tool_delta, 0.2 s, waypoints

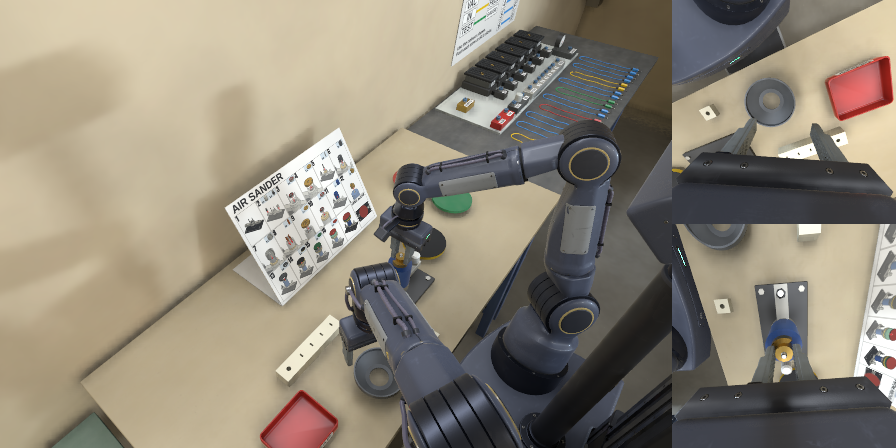R 150 815 683, 1 100 0, -78 0 63, 25. L 59 819 436, 0 100 0, -93 0 -38, 77. Base. Camera 969, -1 72 70, 100 1 0

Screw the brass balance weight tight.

R500501506500500510488 L500500500
